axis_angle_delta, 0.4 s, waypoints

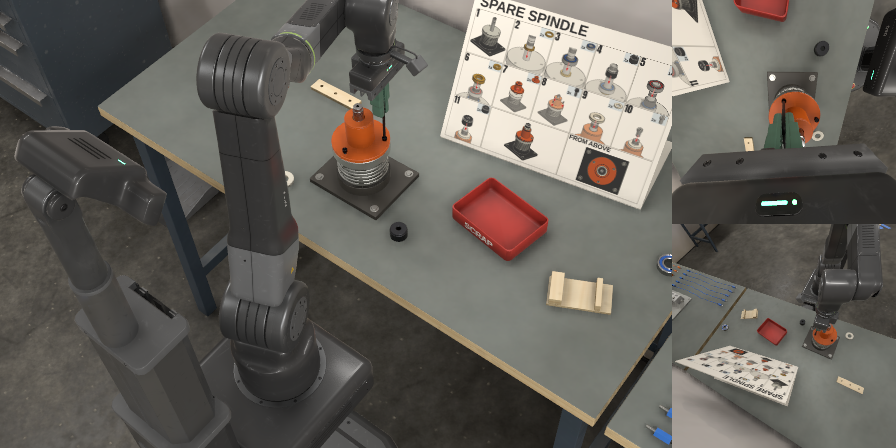R 487 93 200, 0 -1 -100, -100 -9 0, 4. Base. Camera -405 -671 1349, 43 45 -78, 64 -77 -9

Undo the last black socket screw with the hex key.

position: 0.4 -0.1 0.0; rotation: 0.00 0.00 -1.00 55.1; gripper: 0.0
base: 0.0 0.0 0.0
